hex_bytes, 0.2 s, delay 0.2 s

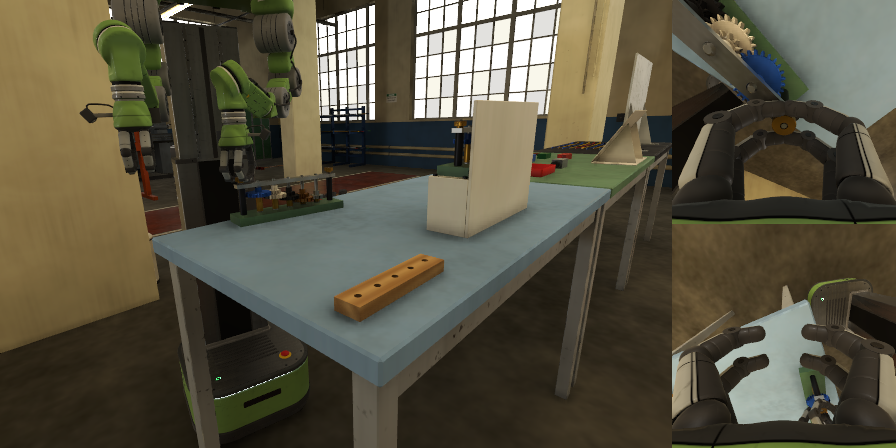R -421 97 794, 0 100 1, -40 0 92, 35, tips 18 -26 130, 18 25 131, -18 25 131, -18 -25 131. L -256 149 959, 0 100 0, -16 0 -99, 0, tips 19 6 130, 18 -5 130, -18 -4 130, -18 5 130. Base. Camera 1118, -1 27 96, 100 3 0

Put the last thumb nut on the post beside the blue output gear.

800800800800800800B8A8008008008008008008008008008008008008008008007FF800B25FF9800800800800800800800800800800800800800800800
